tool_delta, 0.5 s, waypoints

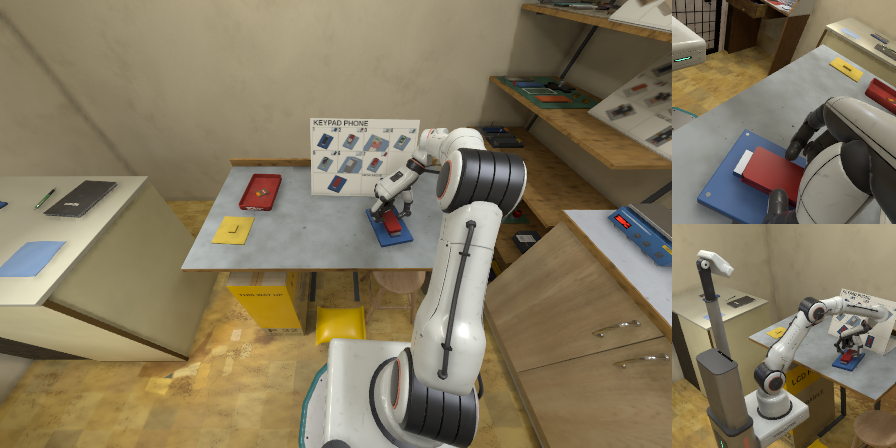R 199 612 545, 5 97 -22, -97 0 -24, 27, tips 24 34 155, 24 100 156, 9 64 89, -15 60 80, -31 59 72. Base. Head 3 49. Camera 650, 0 76 65, 100 0 0

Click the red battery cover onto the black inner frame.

R516502455500496500513t497489518i498513521m500498515r500497511l500497508 B500500500
